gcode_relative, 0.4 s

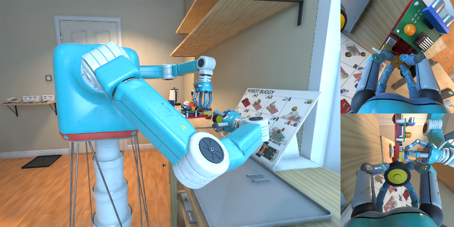R 477 -98 952, 0 100 -4, 70 3 71, 49, tips 0 -31 122, 32 0 122, 0 32 123, -31 0 122. L 465 54 986, -7 3 -100, -99 13 7, 19, tips 0 16 122, 17 0 122, 0 -16 122, -15 0 122. Base. Camera 63 -761 1111, 27 95 -17, 96 -27 -1

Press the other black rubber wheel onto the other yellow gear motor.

T1 G91 G1 X3.6 Y10.5 Z1.2 A2.5 B-0.2 C0.1 S34.3
T2 G91 G1 X0.0 Y0.0 Z0.0 A0.0 B0.0 C0.0 S3.6
